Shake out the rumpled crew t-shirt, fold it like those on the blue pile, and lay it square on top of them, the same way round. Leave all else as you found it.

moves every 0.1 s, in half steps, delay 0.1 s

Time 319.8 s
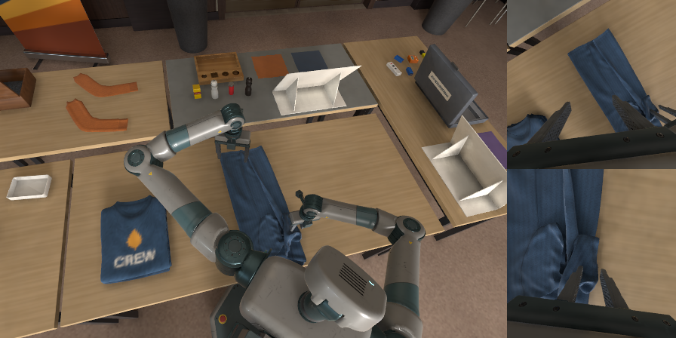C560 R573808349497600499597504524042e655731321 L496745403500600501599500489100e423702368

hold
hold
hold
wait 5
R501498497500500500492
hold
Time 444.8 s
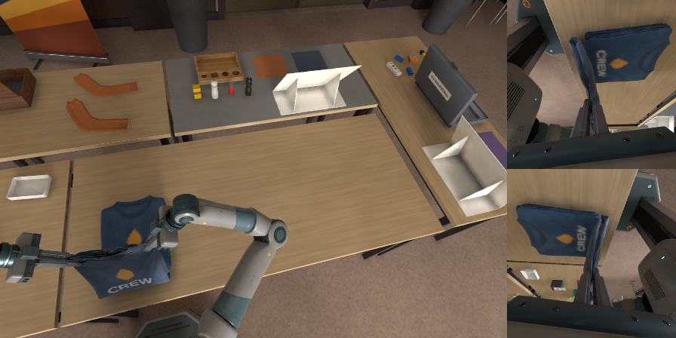C560 R426739309442578477523489403007e533736320 L378739296567574508477511597008e272740260

R485510540491500496500 L490508540489500498500
R487512539491500496500 L490510540489498498500
R490514540489500498500 L490512540489498498500
R491514539489500498500 L490514540489498498500
R490514537489500498500 L491514539489500498500
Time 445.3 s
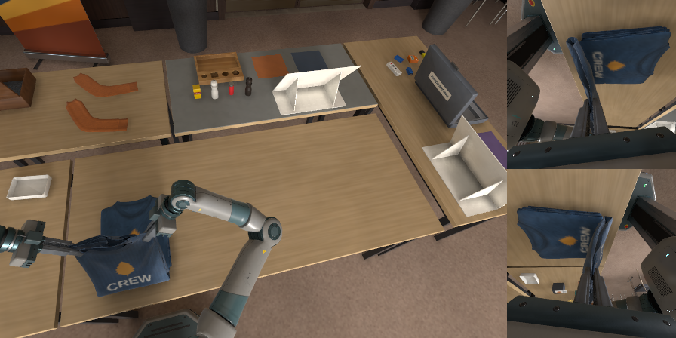C560 R424741317444578471523481404007e529739323 L376740305569573502477519596008e275742263

R490514537489502498500 L491514539489500498500
R490516537489502498500 L490516537489500498500
R489518535489500498500 L490518537489500498500
R489518535491500496500 L492520536489500498500
R491520534491500496500 L492520536491500496500
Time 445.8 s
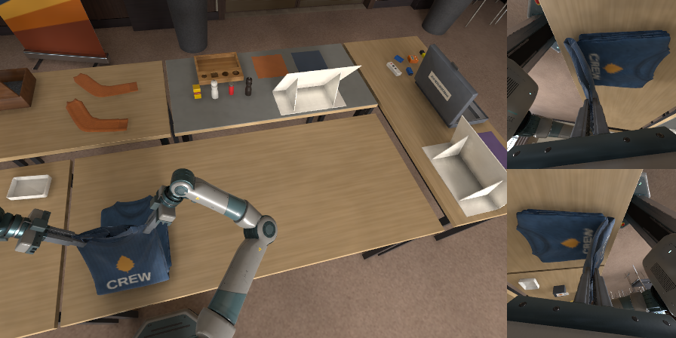C560 R422744325445576465522473406007e524742325 L374744313570571496478527594008e278745266

R491522534491500496500 L492524536491500496500
R491522534489500498500 L491526534489498498500
R493524533489500498500 L491526534489498498500
R494524535489500498500 L490526533489498498500
R493526533491500496500 L492526531490500499500
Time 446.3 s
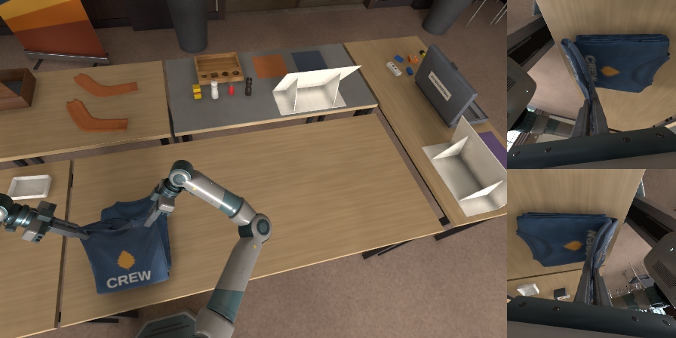C560 R420749332447574459522466409007e520744327 L372749320572569491478534591008e280748269

R493526533491500496500 L492526531490500499500
R492526531491500496500 L493526530491500496500
R493526533491502496500 L492528531491500496500
R490528533491502496500 L492528531492500498500
R492530531492500498500 L491530530492500498500
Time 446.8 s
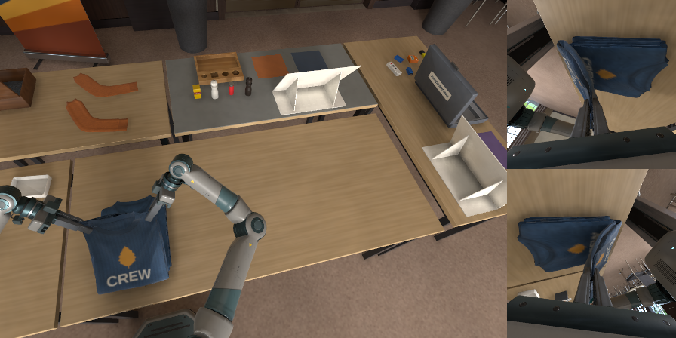C560 R418754339448572454521459411007e515747328 L370754327573567486479541589008e284751272

R492530531492500498500 L492530529492500498500
R491532530492500498500 L492532529492498498500
R491532530492500498500 L491532530492498498500
R492532529492500498500 L489532528492500498500
R493532526493500497500 L491532527492500498500
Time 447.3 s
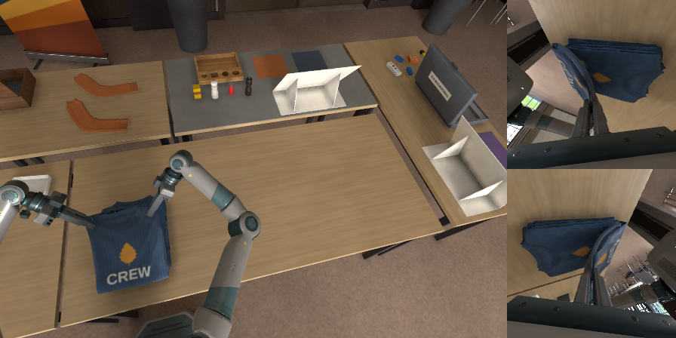C560 R416761346449570450521453414007e510749330 L368761334574565482479547586008e287753275

R493528523493500497500 L493528523493500500500
R495522518 L495522518
R498512511
hold
hold
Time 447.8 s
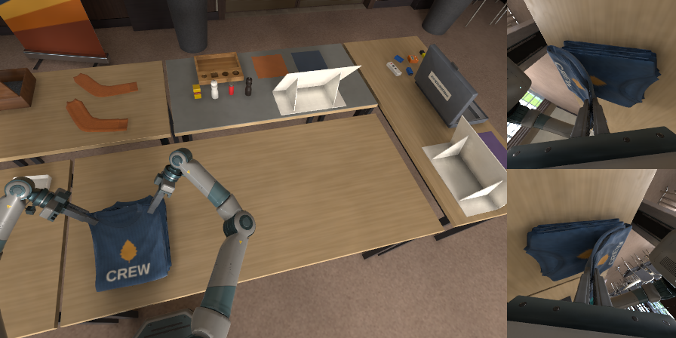C560 R415767351450568447520449416007e506751331 L367766338574564479480551584008e290755277

hold
hold
L500498500499500498500
R500500500497500499500 L500500500
R499504503 L499504503497500499500
R495510508 L499510506497498499500
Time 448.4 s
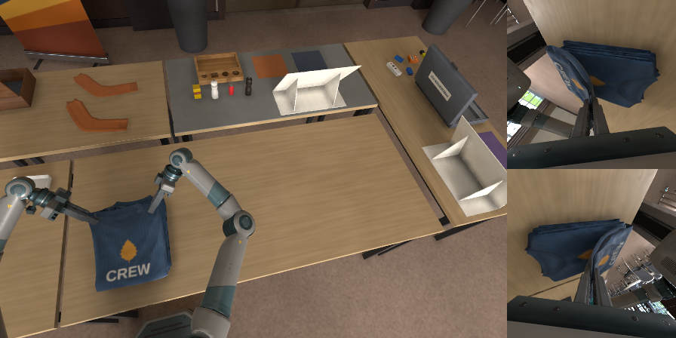C560 R415767351450568446520449416007e505751331 L367767339574563479480551584008e290755278

R494516513497498499500 L498516511494498499500
R495520518494498499500 L496520517
R497522521494498499500 L496522519494496499500
R495522522494498499500 L496524519494496499500
R496522524494498499500e468490509 L497524518494496499500
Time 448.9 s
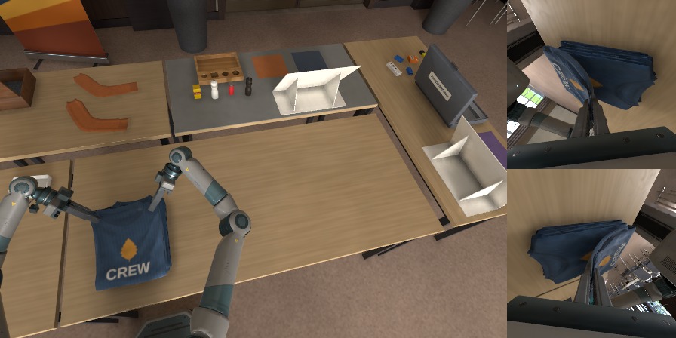C560 R414771355451567444521446418007e502752331 L366771342575562479479554582008e292756279

R495522522496498498500e468486509 L496524517
R494524520496498498500e469484508 L496526517496498498500
R494526520496498498500e467488507 L495526518496498498500
R496528519 L495528518494498499500
R496528519496500498500 L495526518
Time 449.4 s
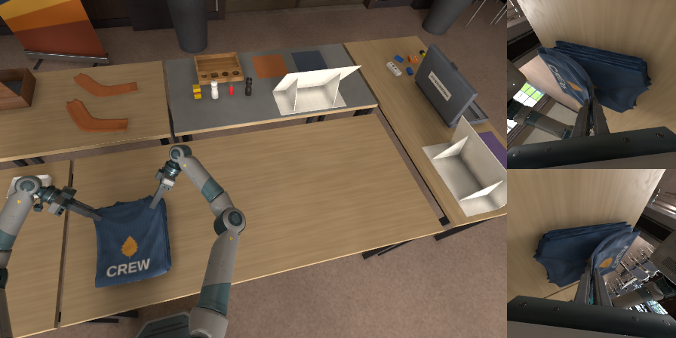C560 R413776360453565441521443420007e497750333 L365776346577560478478556580008e294758280

R495528518496500498500 L496526517494498499500
R496528517494500499500 L496526517
R496528517 L495528518494500499500
R496528517496500498500 L496528517
R496528517496500498500 L498528515494500499500
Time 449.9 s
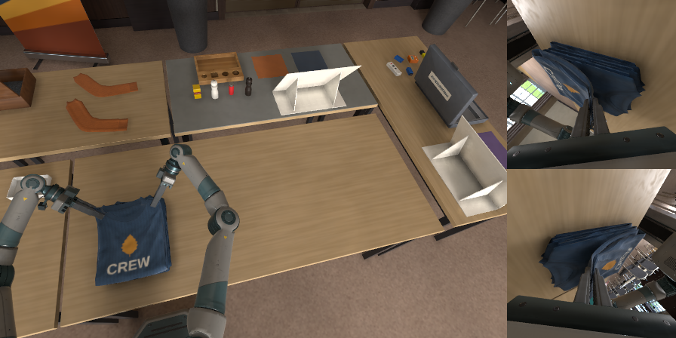C560 R412782364454564439521441422007e491750334 L364782350577559476478559578008e298760283

R496528517496500498500 L498528515
R495530515494500499500 L495530515494500499500
R497530514494500499500 L495530515494500499500
R496530512493500497500 L497532514494500499500
R498526511 L496528512494500499500
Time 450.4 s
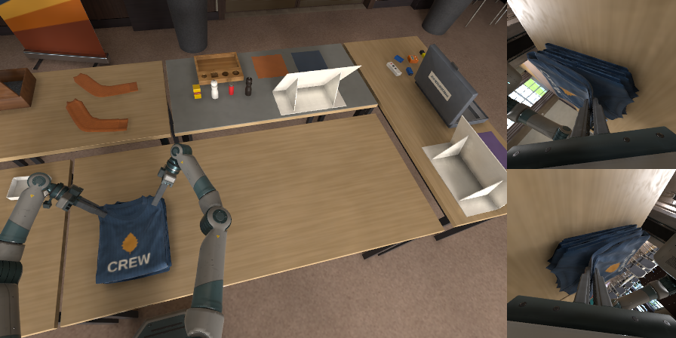C560 R411788367454562436521438425007e483751334 L363788353578557474479562575008e302761286

R497520507496500498500 L498522508
R499514503 L499514506497500499500
hold
hold
hold
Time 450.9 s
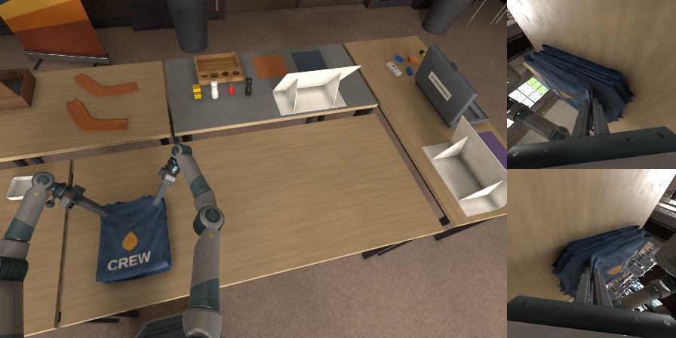C560 R410792369455561435520436426007e476751334 L363792355578556473480564574008e306761288

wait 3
R501502497 L502502499
R501504497 L500506500
R500510500 L499510503
R498514501 L499514503
R498516501 L500516504
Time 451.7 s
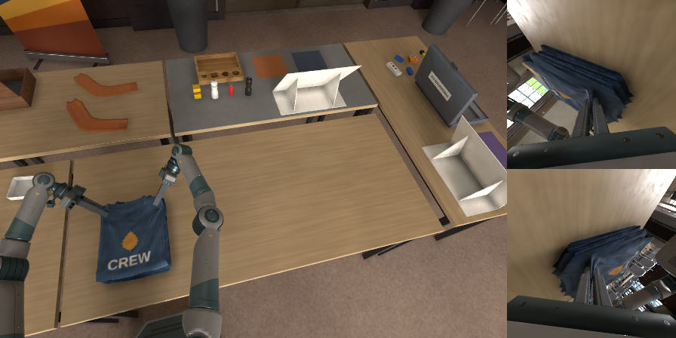C560 R410793370455561435520436426007e475751334 L363793356578556473480564574008e307761289

R499516503 L499518503499498503500
R499514503 L499518503
R498512501 L499516503
hold
hold
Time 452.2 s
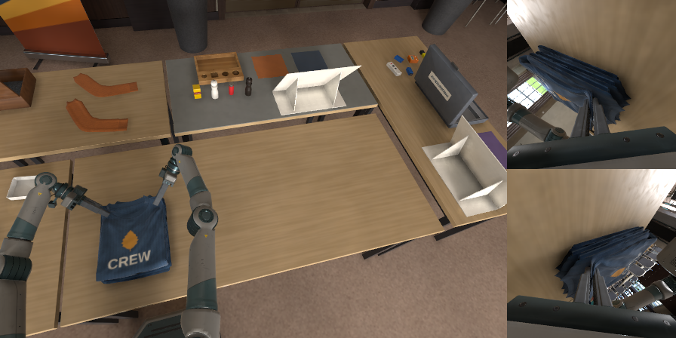C560 R410796371455561435520435426008e470751334 L363795356578556472480565573008e308761290

hold
L502508499
hold
hold
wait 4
R500498496503500501504 L501502497504500502515
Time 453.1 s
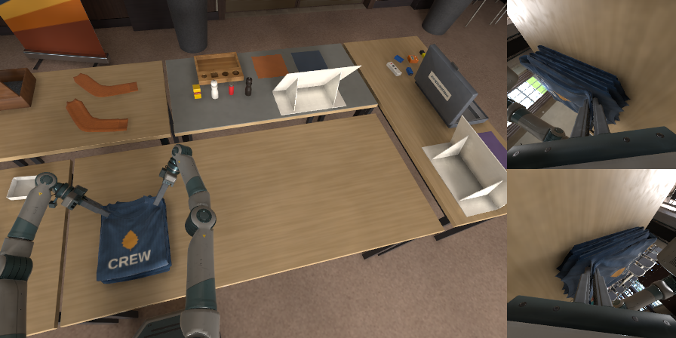C560 R410796371455560434520435427008e469750334 L362796357578556472479565573008e309762290

R501494494503500501517 L502498496504500502516
R505490492 L500496493
R507484488503500501509 L501486487503500501510
R512482490504500502500 L496482486504500502500
R516484492506500501500 L488484489506500501500
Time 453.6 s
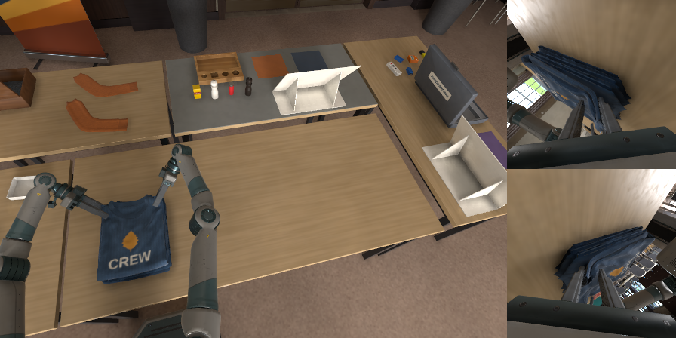C560 R410795370455561435520436426034e473751334 L362795356578557473479564574034e307762289

R521484499507500503500 L481486493507500503500
R521486503508500502504 L476486496508500502504
R521490508 L476490499508500502500
R523492509507500503500 L476492499
R523494509507500503500 L476494499507500500500
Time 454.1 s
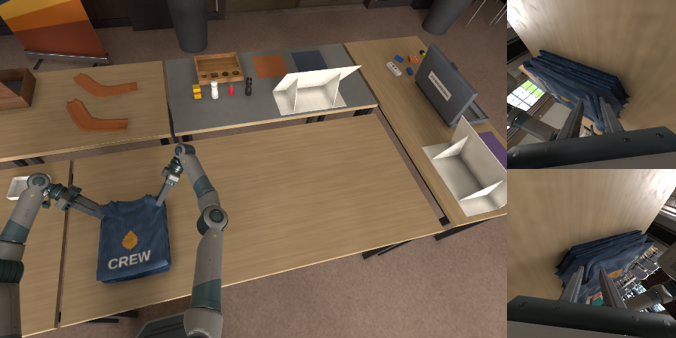C560 R414793371454564438521440423038e480751334 L358793355577559476478560577038e303761286

R525496510508500502500 L473494498508500502500
R525496510508500502500 L473496498508500502500
R525494510508500502505 L476496499507500503505
R525496510508500502500 L476496499507500503500
R525496510 L476496499507500503500
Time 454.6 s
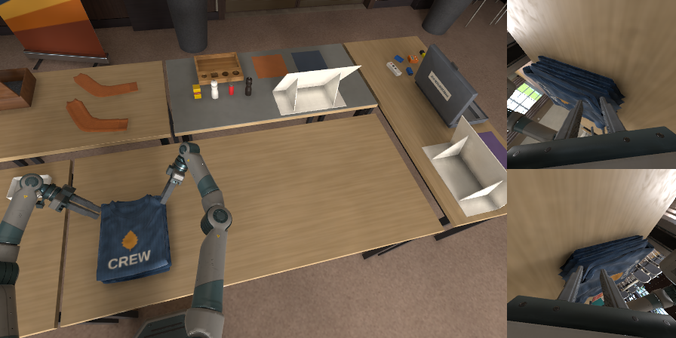C560 R418792374453566441522444420043e484750334 L353792356576561479478556580043e300760285

R525494510508500502497 L476492499508500502497
R521490508508500502500 L477490498510500501500
R520486506511500502500 L478486495511500502500
R519482504511500502500 L480484494511500502500
R519480504512500504500 L480482494512500504500
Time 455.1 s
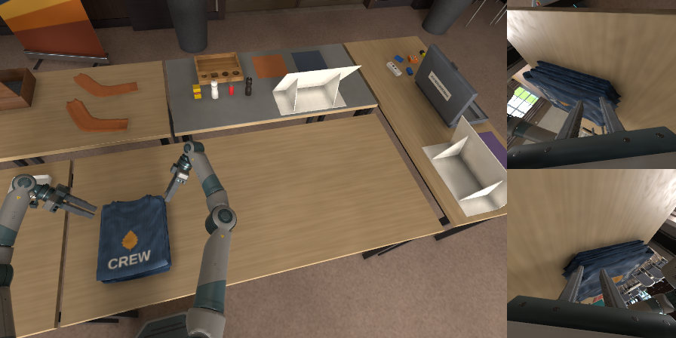C560 R423791376453569445522449417040e488749334 L348791356575563483477551583040e297759283

R518482503512500504500 L480482494511500502500
R517484504511500502500 L482482495511500502500
R513488501 L488486496
L491490496506500501500
R506494498503500501500
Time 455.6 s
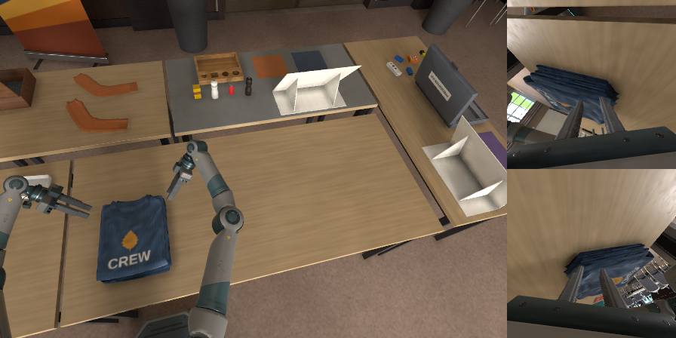C560 R426788378451572450523455414040e495748333 L345788355574566487476544586040e293758279

hold
hold
hold
hold
R498494485503500498503 L505492490502502506503
R498488471507500496494 L511486481505504511494
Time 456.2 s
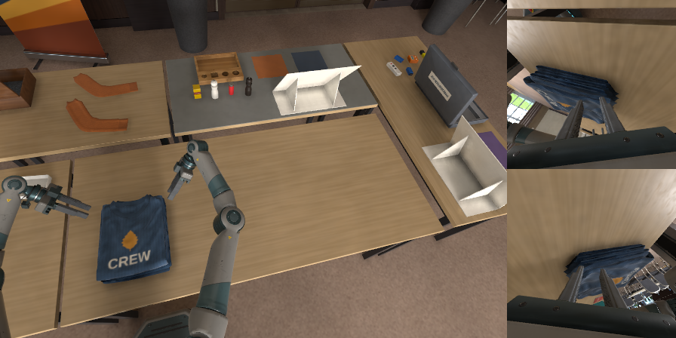C560 R426787378451572451523456413040e496748333 L344787355574566488476543587040e292758279

R497478454515498493500 L519478467507508519500
R497470440521496492486 L525472453512510526495
R496464431524496489500 L526468448512512530500
R498464426524496489496 L528466444513512532496
R497466424523496488500 L529466441513512532500
